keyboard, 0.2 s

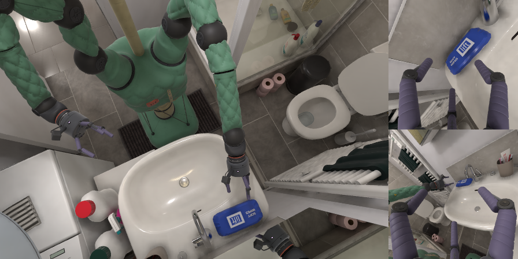R -317 751 124, 85 11 -51, -52 4 -86, 102. L 190 912 -48, 19 53 -82, -96 27 -5, 89. Camera 1055, 0 98 22, 100 0 0

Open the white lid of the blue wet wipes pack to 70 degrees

L> a1 f5 s12 i1 l1
